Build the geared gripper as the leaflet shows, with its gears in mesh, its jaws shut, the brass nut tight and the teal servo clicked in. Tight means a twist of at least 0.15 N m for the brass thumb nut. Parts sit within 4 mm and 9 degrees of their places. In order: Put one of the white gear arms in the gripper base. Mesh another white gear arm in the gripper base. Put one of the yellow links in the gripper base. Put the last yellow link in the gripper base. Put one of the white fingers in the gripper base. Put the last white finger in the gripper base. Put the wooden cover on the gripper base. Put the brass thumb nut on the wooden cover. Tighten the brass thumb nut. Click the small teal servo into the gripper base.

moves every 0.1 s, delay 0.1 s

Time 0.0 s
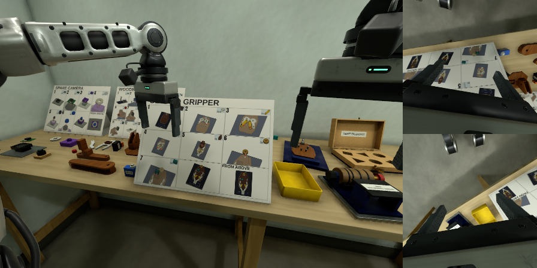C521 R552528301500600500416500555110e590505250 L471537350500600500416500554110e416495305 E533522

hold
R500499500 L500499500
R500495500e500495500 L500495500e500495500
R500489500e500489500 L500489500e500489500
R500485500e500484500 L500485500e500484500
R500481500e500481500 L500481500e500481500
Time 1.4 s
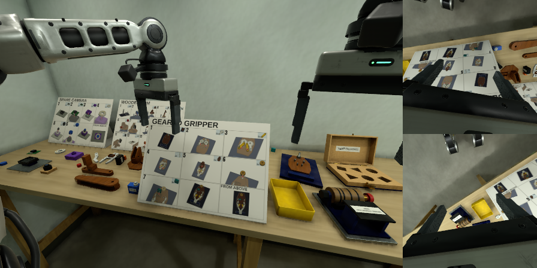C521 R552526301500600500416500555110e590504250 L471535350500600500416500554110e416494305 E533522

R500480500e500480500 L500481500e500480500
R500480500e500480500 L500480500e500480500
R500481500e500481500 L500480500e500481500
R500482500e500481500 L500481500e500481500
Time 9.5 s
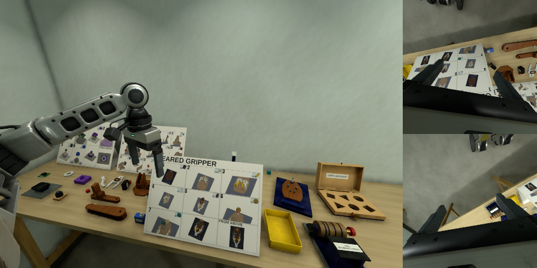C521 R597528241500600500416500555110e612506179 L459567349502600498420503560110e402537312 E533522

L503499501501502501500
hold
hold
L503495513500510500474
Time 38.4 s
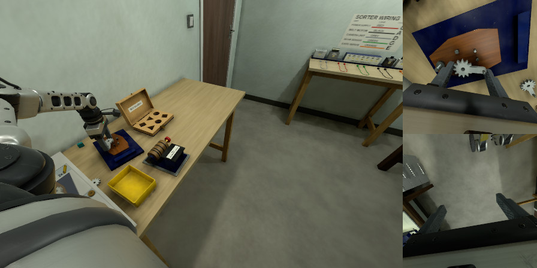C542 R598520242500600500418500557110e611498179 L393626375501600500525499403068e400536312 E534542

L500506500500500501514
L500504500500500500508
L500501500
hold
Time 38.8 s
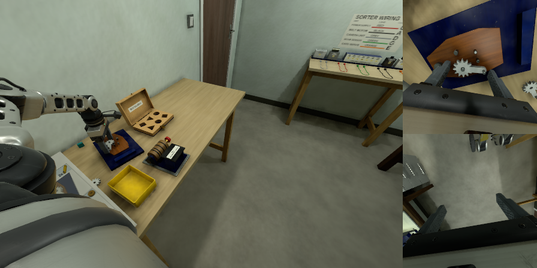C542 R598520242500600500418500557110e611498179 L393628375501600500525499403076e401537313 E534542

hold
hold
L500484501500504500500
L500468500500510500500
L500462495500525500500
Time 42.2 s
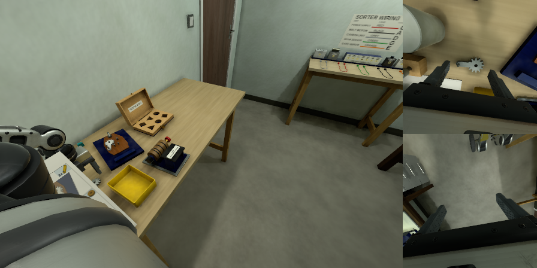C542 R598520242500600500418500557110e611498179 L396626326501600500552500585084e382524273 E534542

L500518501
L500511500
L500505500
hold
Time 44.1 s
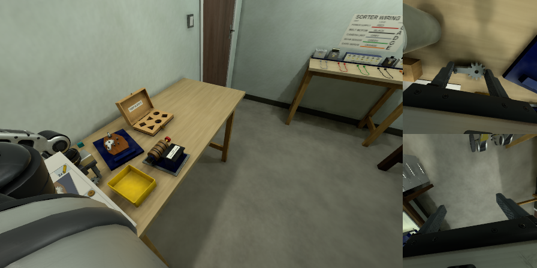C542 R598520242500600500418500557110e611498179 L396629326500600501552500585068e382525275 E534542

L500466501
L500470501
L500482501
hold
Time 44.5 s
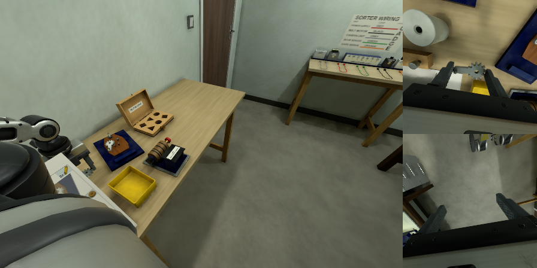C542 R598521242500600500418500557110e611499179 L396616326500600501552500585068e381522267 E534542

L500500500
hold
L500498501500499500500
L501490508500493500500
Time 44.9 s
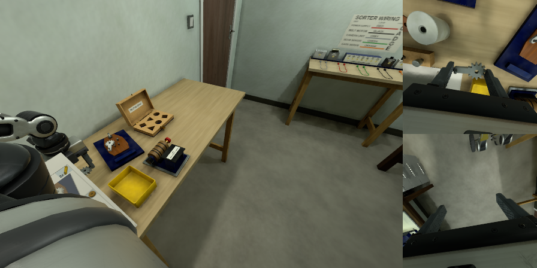C542 R598521242500600500418500557110e611499179 L396614327500600500552500586068e381522267 E534542

L502483518500486500500
L504486534500476500500
L505493549500466500500
L506498556500459500500e508516546
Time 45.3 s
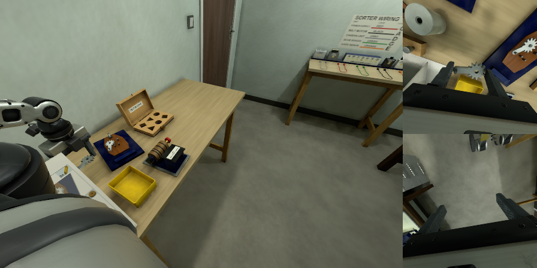C541 R598521242500600500418500557110e611499179 L397608338500600500526500597068e382522272 E534542

L506499556500456500500
L506499556500454500500
L506501555500454500500
L506506555501456500500
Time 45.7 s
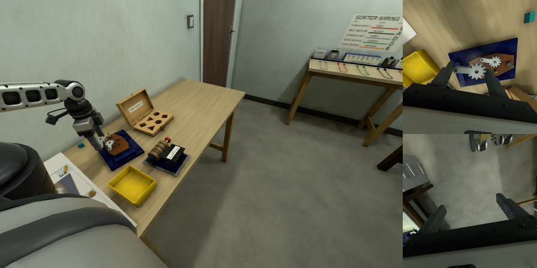C542 R598521242500600500418500557110e611499179 L400608362500600499459501591068e387528293 E534542

L506512552501460501500
L504521538500468501500
L502528523500478501500
L500527510501487501500
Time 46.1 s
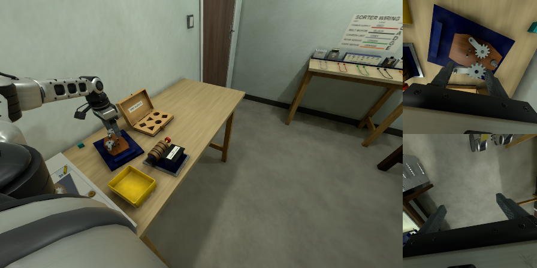C542 R598521242500600500418500557110e611499179 L403615381500600499418501557068e400534313 E534542

L499522503
L499512500501499500500
L500504500
hold
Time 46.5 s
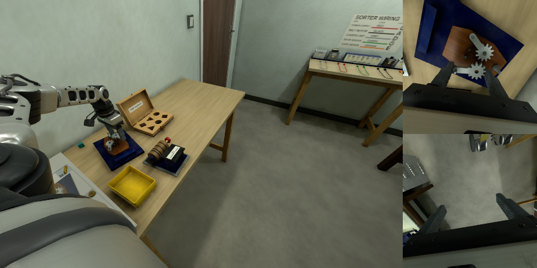C542 R598521242500600500418500557110e611499179 L403622383500600500414500550068e405538317 E534542

L500500500500500500500
hold
L499503500
L498506500
L499506500
L500505500
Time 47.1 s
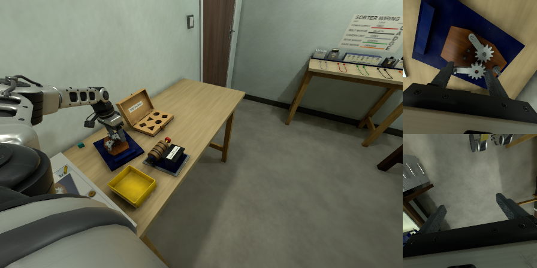C542 R598521242500600500418500557110e611499179 L402624383500600500413500550068e406539318 E534542

L500504500
L499503500
L499502500
L500502499
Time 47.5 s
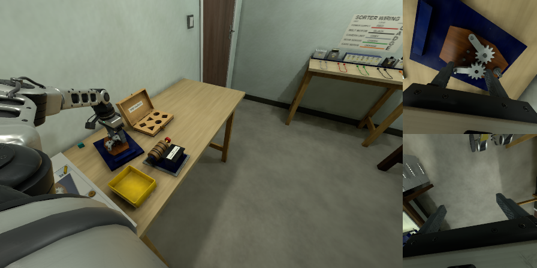C542 R598521242500600500418500557110e611499179 L402626383500600500413500550068e406540318 E534542

hold
hold
hold
L500501500
L500503500500499500500
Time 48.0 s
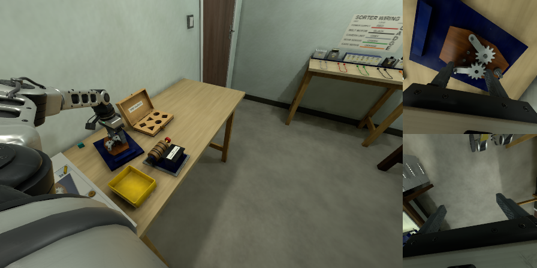C542 R598521242500600500418500557110e611499179 L402626383500600500414500550068e406540318 E534542

L500503500
L500503500
hold
hold
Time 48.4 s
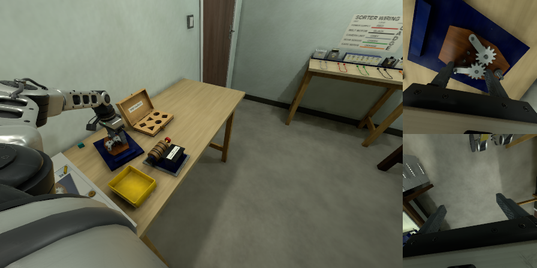C542 R598521242500600500418500557110e611499179 L402627383500600500413500549068e407540319 E534542

hold
L500502500
L500504499500501500514
L500504499500501500508
L500501500
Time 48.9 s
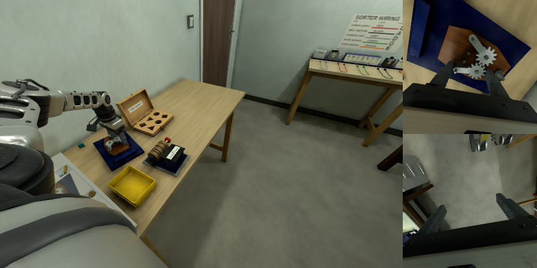C542 R598521242500600500418500557110e611499179 L402628383500600500413500550082e407541319 E534542

hold
hold
hold
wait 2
L500486501
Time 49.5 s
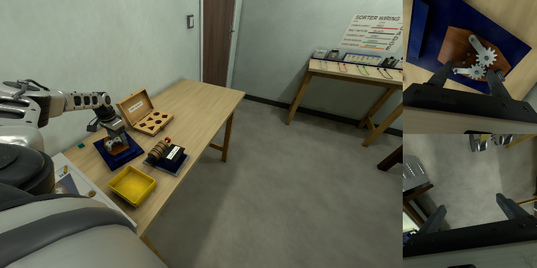C542 R598521242500600500418500557110e611499179 L402629383500600500414500550076e407541319 E534542

L500469501500501500500
L500455500500503500500
L499447499499506500460
L499442499499510500460
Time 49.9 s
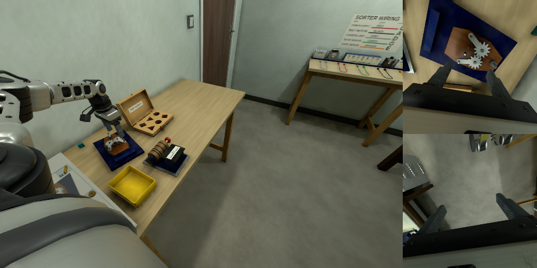C542 R598521242500600500418500557110e611499179 L402614383500600500415500553076e403536316 E534542

L500439500500512500462
L500438500500512500500
L498439498500513500500
L488447487499513500500
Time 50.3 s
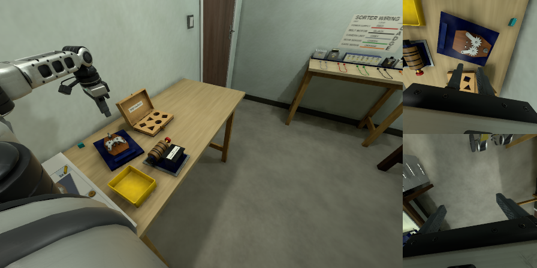C542 R598521242500600500418500557110e611499179 L402587383500600501426499567030e399532311 E534542

L477458475499511500500
L469476467500508500500e480502472
Re500502501 L468492467500505500500e481506470
L479499479499503500500
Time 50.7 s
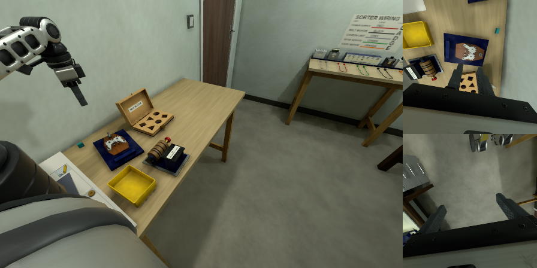C542 R598520242500600500418500557110e611498179 L391571372500600501436499577030e392529303 E534542

hold
L500501499
hold
B500500501
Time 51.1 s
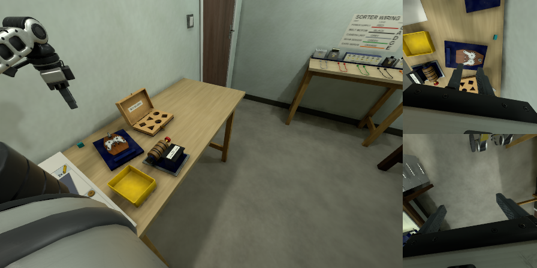C542 R598520242500600500418500557110e611498179 L388571368500600500438500578030e390531298 E534542

R500500500 B496500509
B490500523
L498500499 B483499540
R498499500 L497500498 B477499553
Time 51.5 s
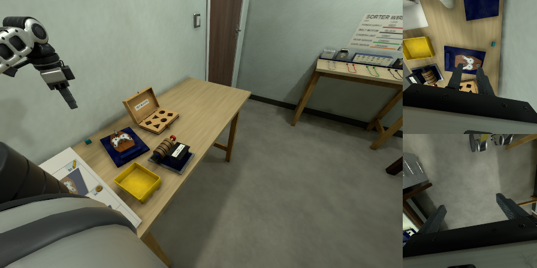C542 R598520242500600500418500557110e611498178 L388571368500600500437500578030e391531300 E534542

B472499562
L499500499 B470498567
B471498567
B473498563
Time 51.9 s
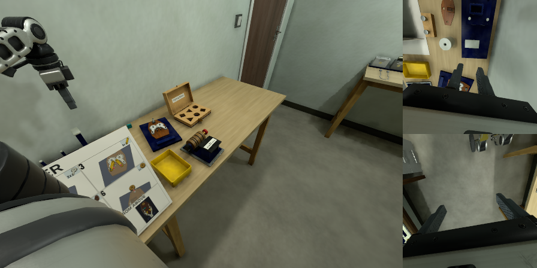C542 R598520242500600500418500557110e611498178 L387571368500600500437500578030e393531302 E534542

B476499555
L501500501 B482499542
B489500527
R502501500 L503500502 B495500511
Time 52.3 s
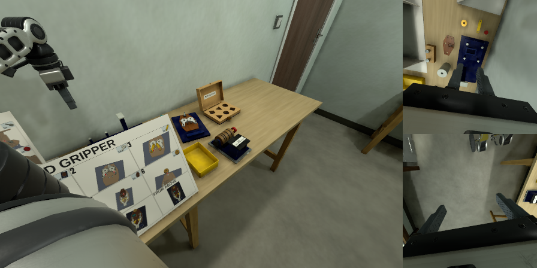C541 R598520242500600500418500557110e611498179 L387571368500600500437500578030e391531299 E534542

L503500502
hold
hold
hold
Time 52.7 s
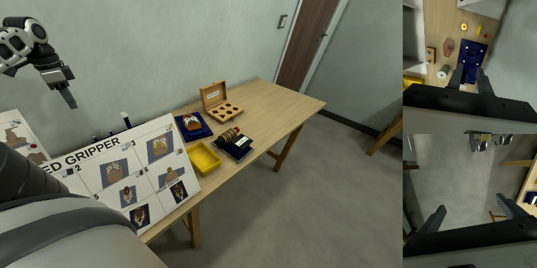C542 R598520242500600500418500557110e611498179 L388571368500600500437500578030e390531298 E534542

hold
L486500493501500501500
L472503486502500502500
L464515482504500503500
L464529483506501504500
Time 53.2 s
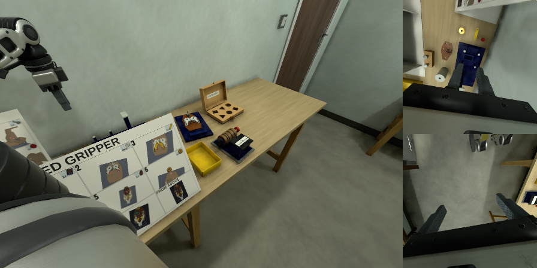C542 R598520242500600500418500557110e611498179 L382571365498600501437498578030e388531294 E534542

L475545490507501506500
Re500500500 L489558498508500507500e494508480
L497564501508500506500e497509487
L498563502508500506500e499507494
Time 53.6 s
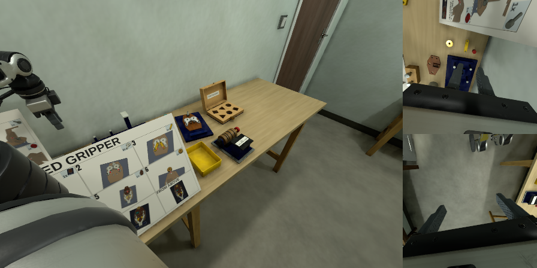C542 R598520242500600500418500557110e611498179 L371590361490599511439485578030e384533283 E534542

L499559501507500505500e501506500
L500552501506501504500
L500542501
L500532501502500501500
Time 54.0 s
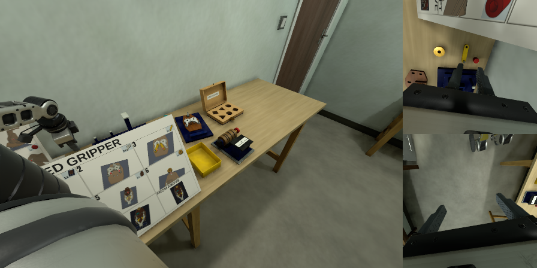C542 R598521242500600500418500557110e611499179 L370618361483596521441473576030e384537283 E534542

L500517502
hold
hold
L500500499
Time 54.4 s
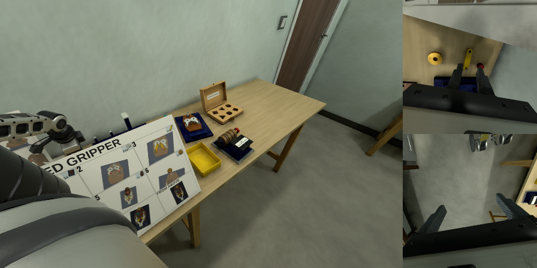C542 R598521242500600500418500557110e611499179 L370626361482596523441471575030e385537287 E534542

L500502500500500500491
L500511500
L501519501
L501517501500500501500e506496516
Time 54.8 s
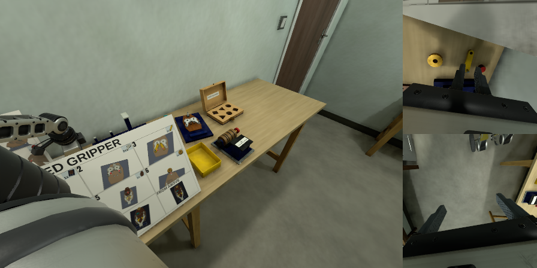C542 R598521242500600500418500557110e611499179 L370630361482596523441471575021e386537288 E534542

L500510501e505495513
L500504500
hold
L500502500
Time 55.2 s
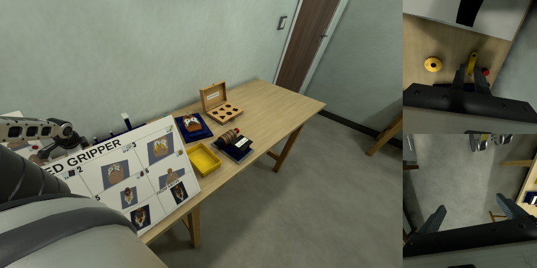C542 R598522242500600500418500557110e611499179 L370634362481595523441470575021e387537293 E534542

L500502500500500500479
hold
hold
hold
hold
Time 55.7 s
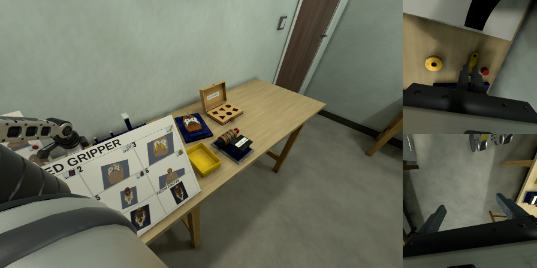C541 R598522242500600500418500557110e611499179 L370633362481595523441470575008e387537293 E534542

hold
L500495501e496506491
L501486500
L499472501
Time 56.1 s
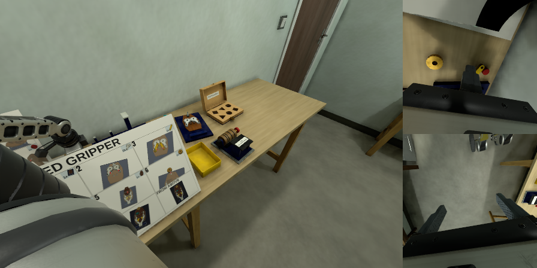C542 R598520242500600500418500557110e611498179 L371630362481596523441471575000e387536291 E534542

L500462500
L500459499
L500460500
L499465500
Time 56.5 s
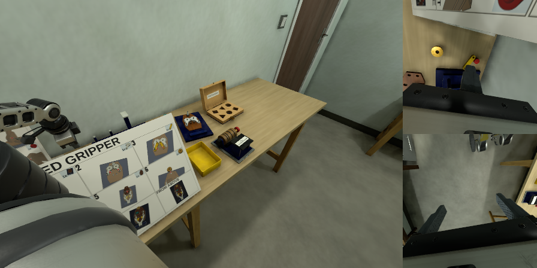C542 R598520242500600500418500557110e611498179 L371614362481595523441470575000e384535283 E534542

L499473499e498500491
L500485499
hold
hold
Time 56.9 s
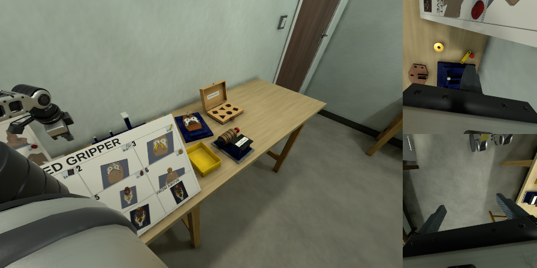C542 R598521242500600500418500557110e611499179 L371605361481595523441470575000e383535279 E534542

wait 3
L500500501
hold
L501501501
hold
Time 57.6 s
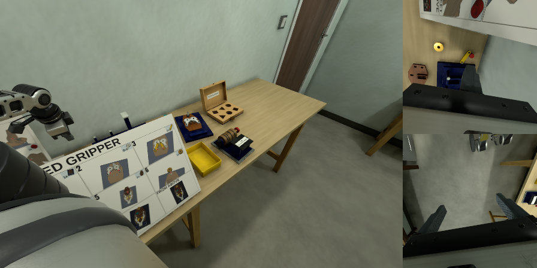C542 R598521242500600500418500557110e611499179 L371605362481595523441470575000e383534279 E534542

L500500500
hold
L500500504499489499530
L500501511498471497500
L501503513497458496500
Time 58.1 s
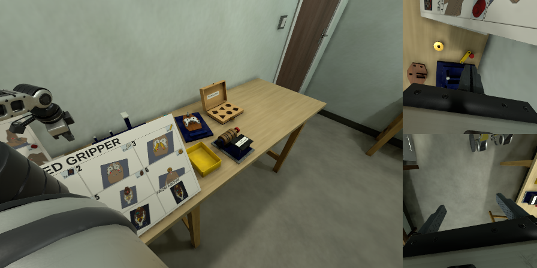C541 R598521242500600500418500557110e611499179 L371605362480596521436471571018e383534281 E534542

L501506511497453496500
L501508507498453495500e514502532
L502510504500453495500
L502511502500453495500
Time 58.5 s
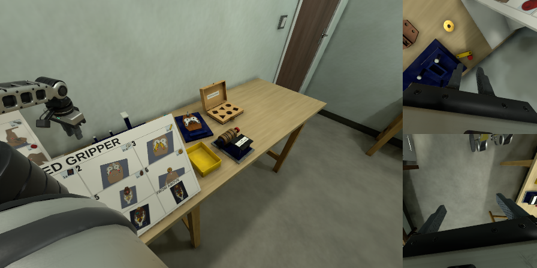C542 R598520242500600500418500557110e611498179 L371607367479598503404479516030e389533296 E534542

L502511501501453495500
L502512501502453495500
L502512501503453496500
L503512502504453497500
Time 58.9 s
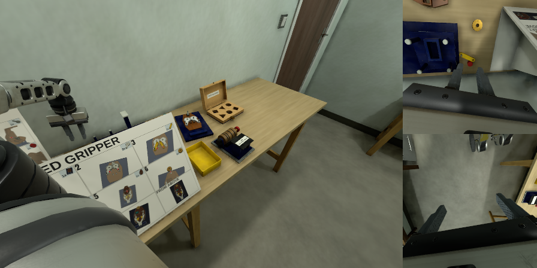C542 R598519242500600500418500557110e611498179 L372611368489599492416486448030e395533306 E534542

L502512501505453497500
L501513501505453498500
L501515501505453499500
L501518502505459499500
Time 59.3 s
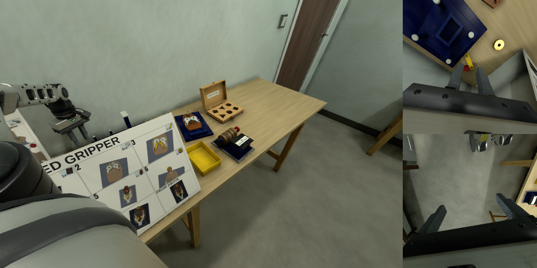C542 R598519242500600500418500557110e611498179 L373617369498600494471494405030e397534309 E534542

L501521501504469500500
L500518501502481500500
L500509500501492500500
hold
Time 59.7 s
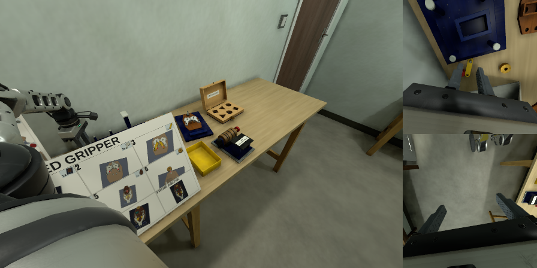C542 R598519242500600500418500557110e611498179 L373625369501600499519499402030e399536311 E534542

hold
hold
L496503499500501500491
L492507499
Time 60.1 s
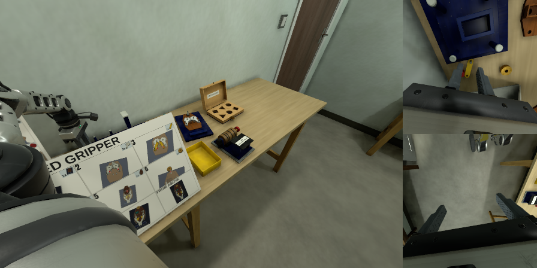C542 R598519242500600500418500557110e611498179 L373625369500600500520500402030e399536311 E534542

L494512499
L498514500
L500512500
L500509500
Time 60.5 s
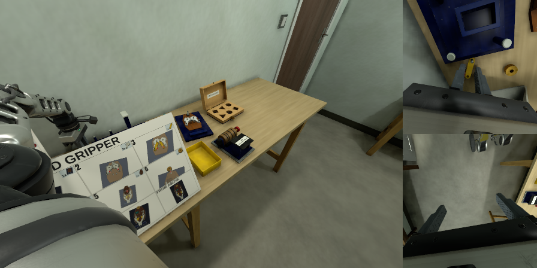C542 R598519242500600500418500557110e611498179 L371630369501600500519499402021e402539314 E534542

hold
hold
L499500500
L500500500500500500479
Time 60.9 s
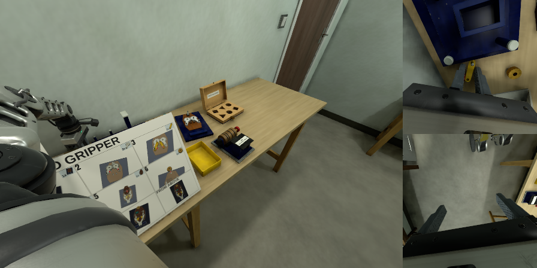C542 R598519242500600500418500557110e611498179 L371632369500600500519500402021e403541315 E534542

hold
L500500500
hold
hold
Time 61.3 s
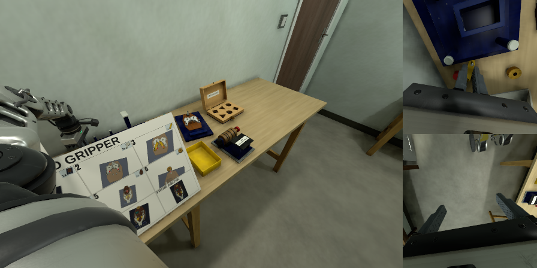C542 R598519242500600500418500557110e611498179 L371632369500600500519500402012e403541315 E534542

hold
L500497500
L500493500
L499488500
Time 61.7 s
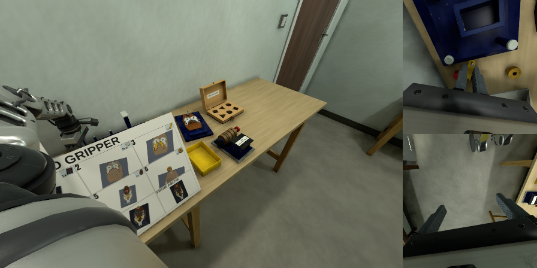C542 R598519242500600500418500557110e611498179 L371631369500600500519500402012e403541315 E534542

L500486500
L500486500
L500488500
L500493499
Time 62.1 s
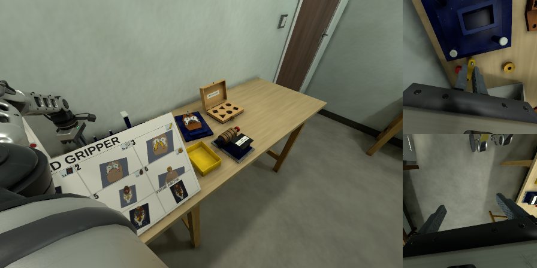C542 R598520242500600500418500557110e611498179 L371625369500600500519500402012e400537312 E534542

hold
hold
hold
L506499488
L512499475e477483471
